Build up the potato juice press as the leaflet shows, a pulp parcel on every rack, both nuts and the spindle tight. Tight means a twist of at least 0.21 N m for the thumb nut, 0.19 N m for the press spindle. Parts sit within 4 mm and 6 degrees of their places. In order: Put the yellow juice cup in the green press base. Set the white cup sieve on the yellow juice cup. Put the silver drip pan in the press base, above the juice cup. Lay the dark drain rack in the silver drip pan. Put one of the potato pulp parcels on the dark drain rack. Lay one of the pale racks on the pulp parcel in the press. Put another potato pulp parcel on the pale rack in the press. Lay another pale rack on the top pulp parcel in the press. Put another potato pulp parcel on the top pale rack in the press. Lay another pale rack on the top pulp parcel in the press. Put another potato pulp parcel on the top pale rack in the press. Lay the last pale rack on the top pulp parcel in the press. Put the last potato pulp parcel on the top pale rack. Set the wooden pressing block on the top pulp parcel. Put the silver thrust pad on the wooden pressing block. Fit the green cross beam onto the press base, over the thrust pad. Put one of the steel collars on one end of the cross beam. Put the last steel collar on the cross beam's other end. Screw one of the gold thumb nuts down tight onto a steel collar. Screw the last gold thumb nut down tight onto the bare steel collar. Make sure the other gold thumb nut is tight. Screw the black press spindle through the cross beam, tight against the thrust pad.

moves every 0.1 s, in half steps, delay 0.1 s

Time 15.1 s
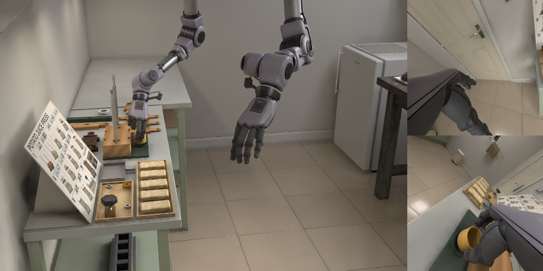C522 R434675691480598495514498401042t515518624i523576625m505575625r488543556l472540550e489587764 L529622528500600500561500579096t515512623i526395624m505394625r484394622l460398603e575578622

R496518498i499484497
R500514500
R501510502
R500510500
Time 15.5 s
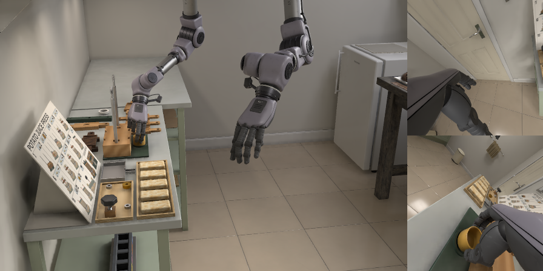C522 R433678691479598495513498401042t515518624i523575625m505574624r488543556l472540550e488588762 L529622528500600500561500579096t515512623i526395624m505394625r484394622l460398603e575578622

hold
hold
R500502500t503531491i499486497m500488497
R500494500
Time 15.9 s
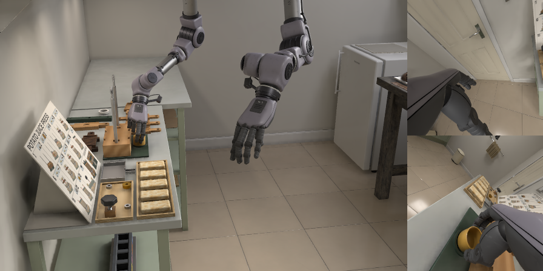C522 R433678691479598495514497401042t515518624i523575625m505574624r488543556l472540550e488588763 L529622528500600500561500579096t515512623i526395624m505394625r484394622l460398603e575578622

R500488500
R500484500t502526494i499487498m500489497
R501488502t502520496i499489499m500491498
hold
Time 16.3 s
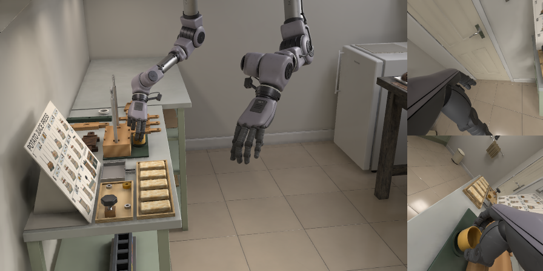C522 R433675691479598495514498401042t515518624i523576625m505575625r488543556l472540550e488588763 L529622528500600500561500579096t515512623i526395624m505394625r484394622l460398603e575578622

Rt502520496
Rt502519496
R499502498
R498510501t502523495i499488498m500490497
R498518501500502500500t502527493i499486497m500488496
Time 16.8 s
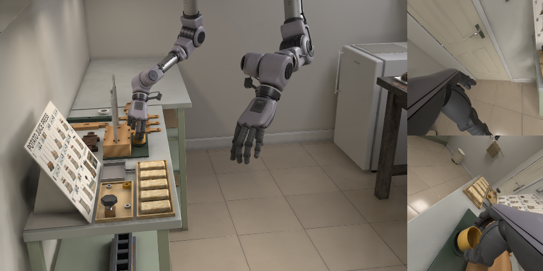C522 R433675691479598495514498401043t515518624i523576626m505575625r488543556l472540550e488587764 L529622528500600500561500579096t515512623i526395624m505394625r484394622l460398603e575578622

R501520502t502530492i499484497m500486496
R502516499t503532491i499483496m500485495
Rm500487496
hold
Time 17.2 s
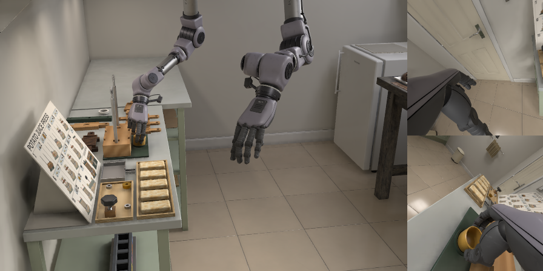C522 R433678691479598495513498401042t515518624i523575625m505574624r488543556l472540550e488588762 L529622528500600500561500579096t515512623i526395624m505394625r484394622l460398603e575578622

hold
R500500500
R500492500t503532491i499485497m500488497
R498486501
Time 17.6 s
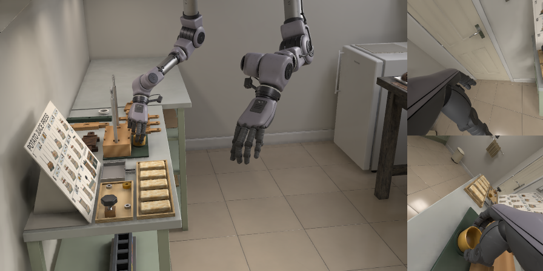C522 R433678691479598495513498401042t515518624i523575625m505574624r488543556l472540550e488588763 L529622528500600500561500579096t515512623i526395624m505394625r484394622l460398603e575578622

R498484501t502526494i499488498m500490498
R500488500t502525494
hold
Rt502524494
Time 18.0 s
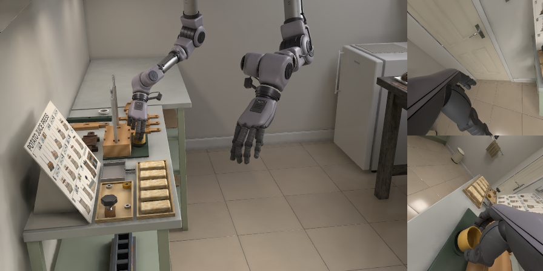C522 R433675691479598496513498401042t515518624i523576626m505575625r488543556l472540550e489587764 L529622528500600500561500579096t515512623i526395624m505394625r484394622l460398603e575578622

hold
R500502500
R499510498499498498500
R499518498498498497500
R499518498
